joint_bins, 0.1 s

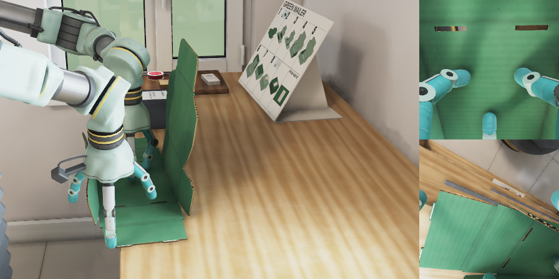R joints 94 52 -117 108 112 -65 -19, 460 -236 824, 1 25 -97, 2 97 25, 142, tips 0 -82 147, 71 41 146, -71 41 146. L joints 71 13 -84 86 -144 111 69, 496 17 799, -1 1 -100, 84 55 -1, 61, tips 0 41 148, 29 -16 149, -36 -20 146. Torso joints 336. Base. Camera 494 -1341 1355, 12 93 -34, 99 -13 0

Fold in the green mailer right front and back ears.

129 127 127 127 126 129 137 255 128 128 128 128 128 128 128 128 128 128 128 128 128 128 128 128 114 128 129 127 128 128 128 128 128 128 128 128 128 128
